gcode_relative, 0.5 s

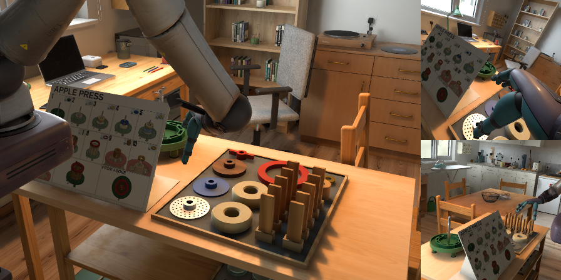R 367 -222 236, 11 48 -87, 85 42 33, 96, tips 15 -12 123, 21 106 124, 4 106 125, -13 107 122, -28 104 102. Base. Camera -425 -663 651, 82 39 -41, 43 -90 1

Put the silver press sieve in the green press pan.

G91 G1 X23.2 Y9.8 Z-64.4 A-3.6 B7.4 C-7.6 S96.0
